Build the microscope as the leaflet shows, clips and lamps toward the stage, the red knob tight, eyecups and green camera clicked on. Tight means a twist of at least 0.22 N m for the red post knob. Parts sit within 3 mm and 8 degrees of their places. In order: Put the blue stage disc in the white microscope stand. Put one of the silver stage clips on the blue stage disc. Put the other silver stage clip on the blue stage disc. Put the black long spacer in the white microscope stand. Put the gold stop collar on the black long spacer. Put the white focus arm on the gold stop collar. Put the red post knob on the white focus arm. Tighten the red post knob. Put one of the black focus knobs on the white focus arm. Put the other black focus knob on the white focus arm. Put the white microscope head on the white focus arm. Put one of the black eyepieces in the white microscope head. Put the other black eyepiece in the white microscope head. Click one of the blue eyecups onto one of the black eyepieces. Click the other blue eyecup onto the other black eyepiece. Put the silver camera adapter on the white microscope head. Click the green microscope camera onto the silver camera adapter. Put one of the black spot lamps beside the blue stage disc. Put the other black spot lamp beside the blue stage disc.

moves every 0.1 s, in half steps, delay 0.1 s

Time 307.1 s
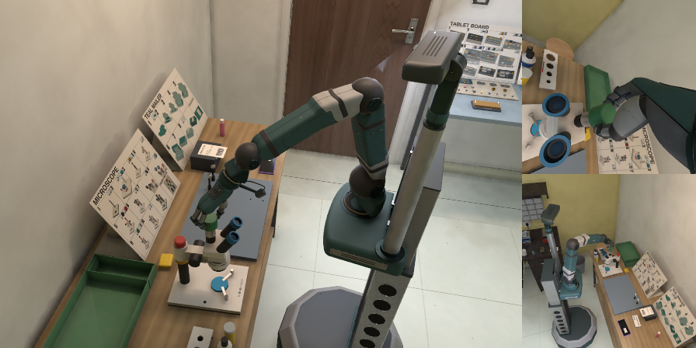C541 R472745475487597518420501440038t516520624i524574625m506573626e577662514

hold
R501502499
Rt502526493
R500502500t501520495i498489498m500491497
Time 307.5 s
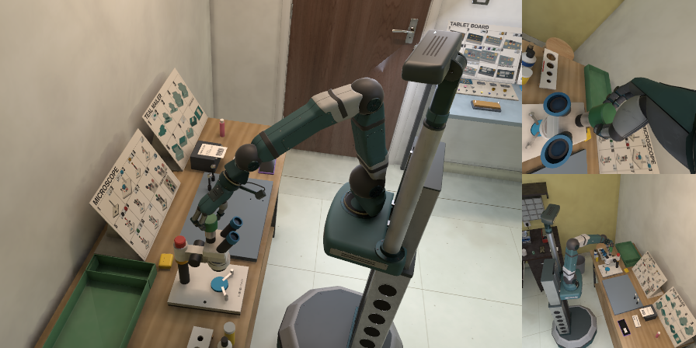C541 R472746475487597518420501440038t516520624i524574625m506573626e577662514

Rt500507499i499496499m500497499
R500500500t500499500i500501500m500501500
Rt500497500i501503500m500503500
R499496499t500496500i500505500m500505500
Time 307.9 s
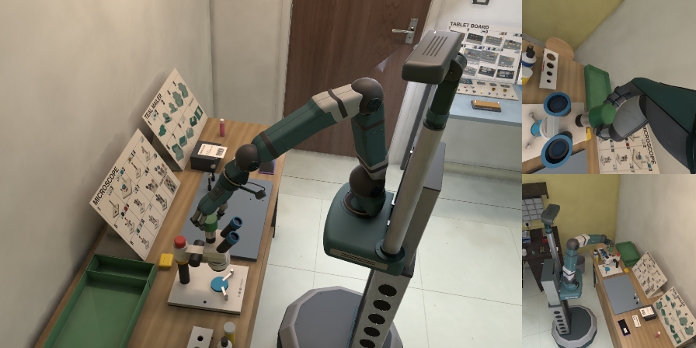C541 R472746475487597518420501440041t516518624i524574625m506574626e577662514

R500480500t500490500i500511500m500511500
R499462501i500508500m500508500
R500458500t500495500i500504500
R500462500t500499500
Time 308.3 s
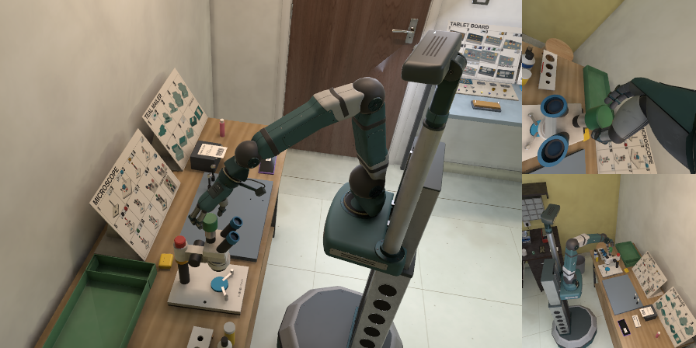C541 R471742475487597518420501440059t515510624i524584625m506583626e578661515

R500472500t500501500
R499482501
hold
hold
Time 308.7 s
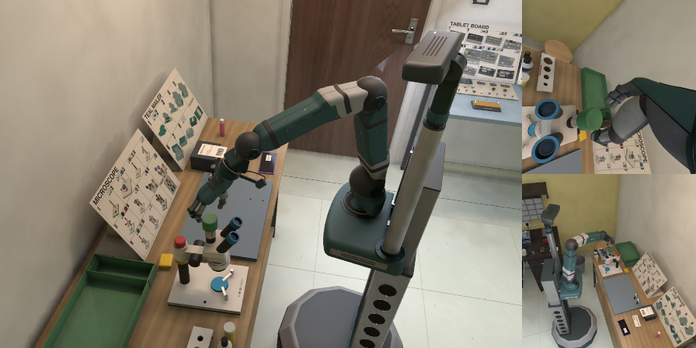C541 R471736475487597518420500440060t515509624i524584625m506584626e579661515

hold
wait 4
R498470513506498497500t500512500i500488500m500488500
R495442532510496493500
R489440561520492486500t500511500i500488500m500488500
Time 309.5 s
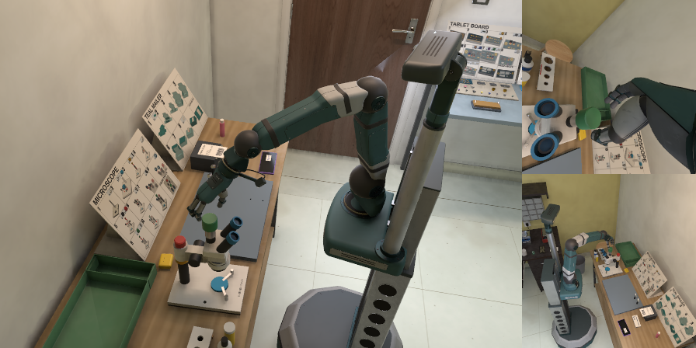C541 R471733476488597520420502440054t515512624i524581626m506581626e580661515

R485456587527486479500t500503499i499498499m500498499
R481486607527486476500t501512498i499494499m500494498
R480516617524486476500t500499500i500499500m500499500
R483542617520486478500t500507499i500494499m500494499
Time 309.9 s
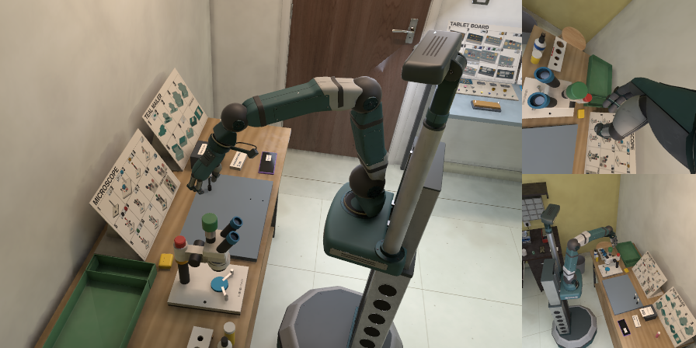C541 R469724494498593536427523435032t516524623i523571625m506571625e575662516

R484562613517486480500t499496501i500501501m500501501
R484572607514486480500t500507499i500497499m500497499
R486578606512488483500t500497501i500502501m500503501
R486582603510486485500
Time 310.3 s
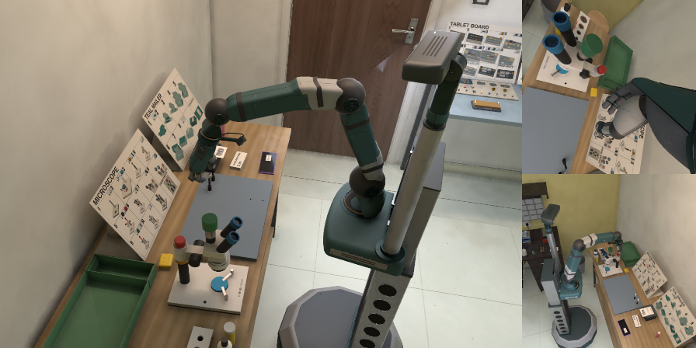C541 R466735517508587548439543433026t515526624i523568625m506568625e564665519

R487584599509484486500
R487584596507482485500i500501500
R486582595506480486500
R484580596506478486500
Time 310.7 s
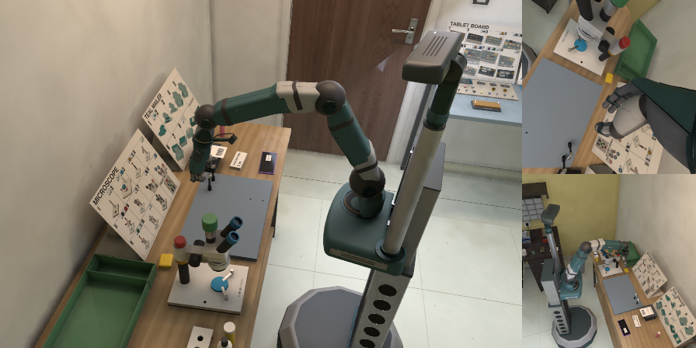C541 R462756541512582556455555429031t515524624i524570626m506570625e549673526

R487580596503476486500
R487582596502476487500
R489582595500478489500
R492580589500480489500
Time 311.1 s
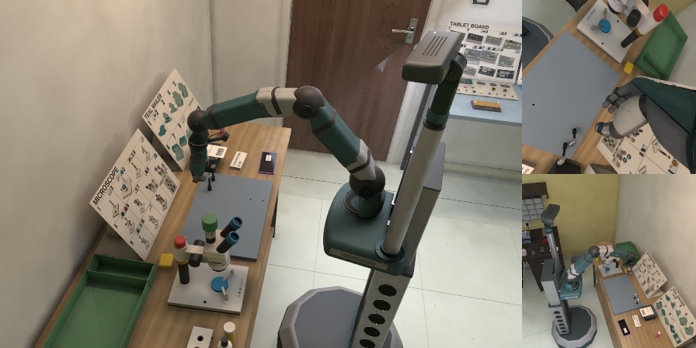C541 R459771560511580559472560425031t515524624i524570626m506570625e539681533

R494578583499484490500
R499574574499490493500
R500566561
R504552547
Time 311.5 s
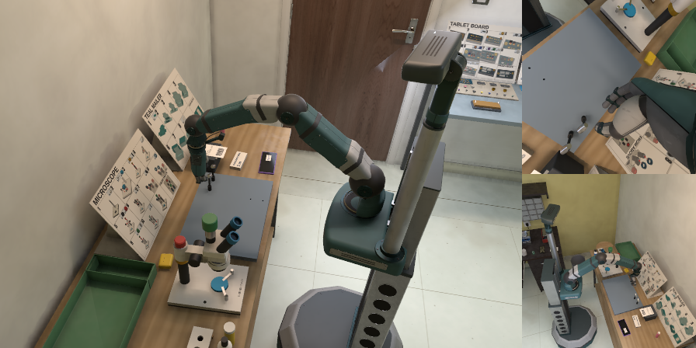C541 R458789578511580559486560421031t515524624i524570626m506570625e530694544

R505540534500502500500
R505528520
R503518511500502500500
R500506506
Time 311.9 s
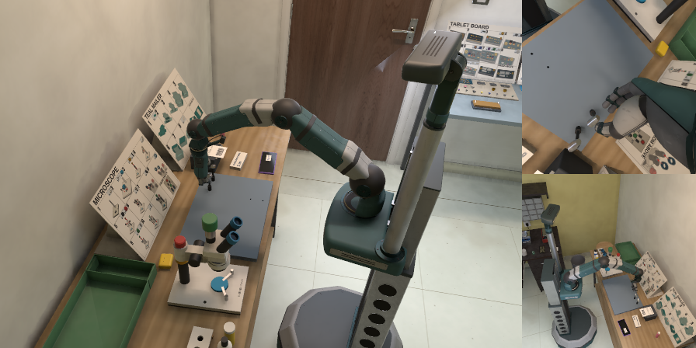C541 R459798586511580559486560421031t515524624i524570626m506570625e527701548

hold
R500500500
hold
R501502501
R504516510500498500500
R507530521500494500500
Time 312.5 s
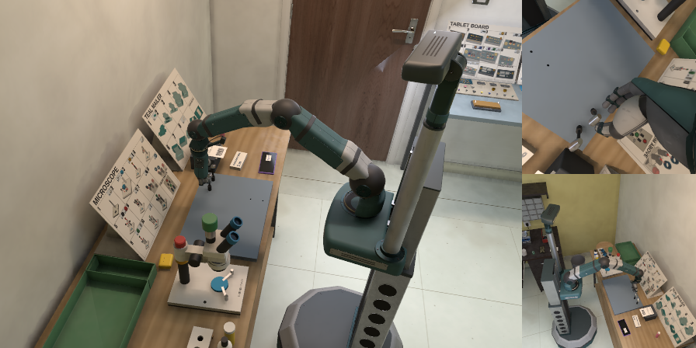C541 R459799587512580559485560421031t515524624i524570626m506570625e527701549

R507530521500492500500
R504520516
R503510509
hold
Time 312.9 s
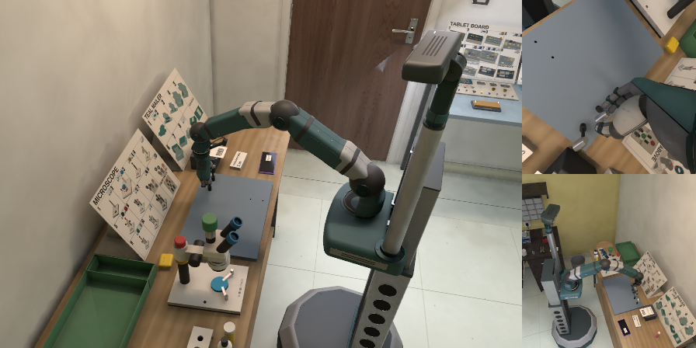C541 R460805591509580559489560421031t515524624i524570626m506570625e526704551

R500500500
hold
Rt500505500i500494500m500495500
hold
Rt500505500i500494500m500495500
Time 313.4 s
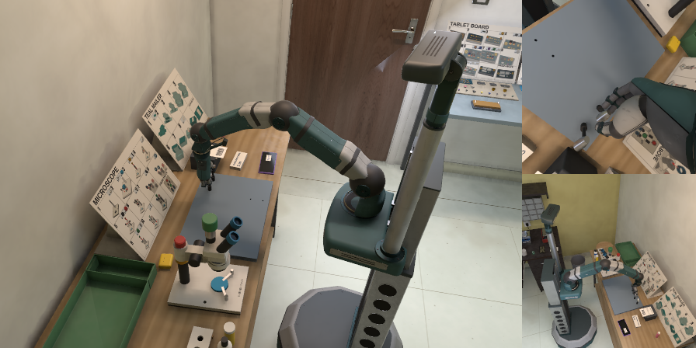C541 R460805591509580559489560421024t516527624i524566626m506566626e526705552

Rt500504500i500494500m500495500
Rt499504500i500494500m500495500
Rt499504500i500494500m500495500
Rt500504500i500494500m500495500
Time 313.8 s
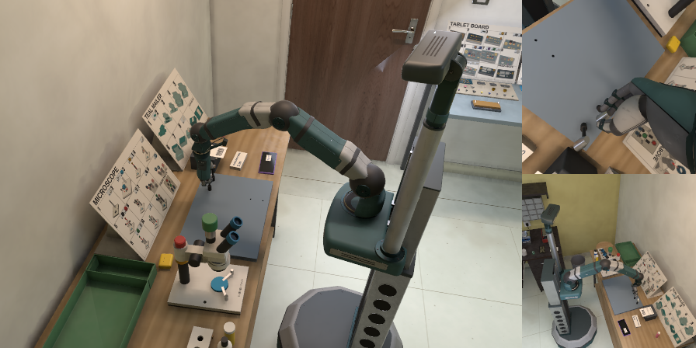C541 R460805591509580559489560421013t515531625i524559626m506561626e526705552

Rt500499500i500499500m500494500
Rt500503499i500497499m500499499
Rt501508498i499496498m500499498
R500500500500504500500t501511497i499495498m500498498
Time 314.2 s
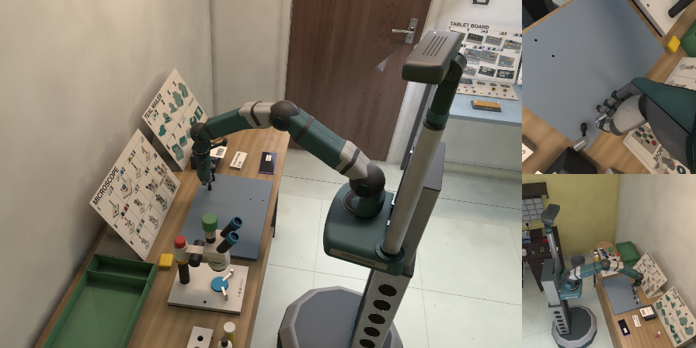C541 R460805591509580559489560421011t515531625i524557626m506559625e526705552

R497500500500528500500t501509498
R496500501500554500500
R494500503501566501500m500496499
R494500503500570500500t501508498
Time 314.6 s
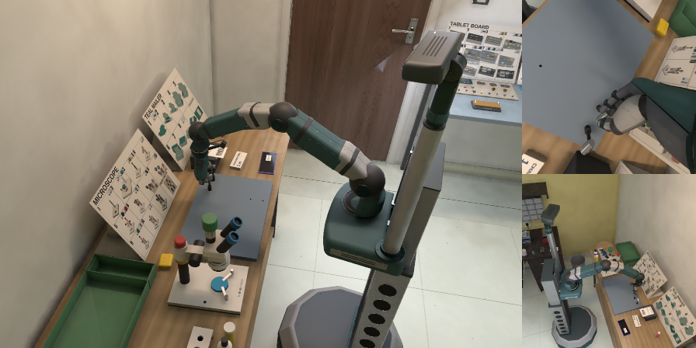C541 R460805591525580555467560427010t515532624i524557626m506559625e526706552

R497500503500572500500t501510497m500496498
R496500504500572500500t501511497i499494498m500495498
R497500506500570500500
R497500506501570501500m500495498
